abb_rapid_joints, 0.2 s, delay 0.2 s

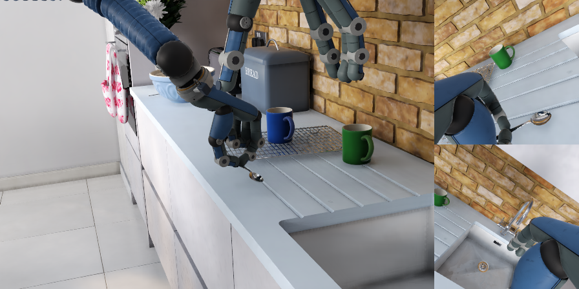R joints 155 2 -2 115 6 -3 -8, 685 -285 358, 0 0 -100, 100 0 0, 154, tips 26 -17 196, 37 167 198, 7 168 200, -22 168 194. L joints 89 30 64 96 45 67 -77, 750 173 54, 0 0 -100, -95 -31 0, 0, tips 30 -61 176, 34 -84 178, 11 -71 109, -18 -67 97. Torso joints 457. Camera 360 -1053 496, 26 92 -29, 96 -28 -6
T_ROB_R: MoveAbsJ [155.5,2.1,-1.5,115.1,5.6,-3.1,-8.2], vmax, fine, tool0;
T_ROB_R: g_MoveTo 153.6;
T_ROB_R: Set_thumb [26.4,-17.2,196.4];
T_ROB_R: Set_index [37.1,167.1,198.5];
T_ROB_R: Set_middle [7.0,167.8,199.6];
T_ROB_R: Set_ring [-22.1,168.4,193.7];
T_ROB_L: MoveAbsJ [89.3,29.7,64.2,96.2,45.3,66.8,-77.0], vmax, fine, tool0;
T_ROB_L: g_MoveTo 0.0;
T_ROB_L: Set_thumb [29.9,-61.1,175.7];
T_ROB_L: Set_index [33.7,-83.6,178.1];
T_ROB_L: Set_middle [11.2,-70.6,108.9];
T_ROB_L: Set_ring [-18.4,-66.9,96.8];
Set_torso [456.7];

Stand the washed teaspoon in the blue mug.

T_ROB_R: Set_thumb [26.3,-17.2,196.4];
T_ROB_L: MoveAbsJ [91.9,28.9,63.1,94.8,47.4,68.4,-81.5], vmax, fine, tool0;
T_ROB_L: Set_thumb [30.4,-64.1,174.3];
T_ROB_L: Set_index [34.6,-81.1,176.9];
T_ROB_L: Set_middle [11.2,-69.9,109.5];
T_ROB_L: Set_ring [-18.4,-66.3,97.0];
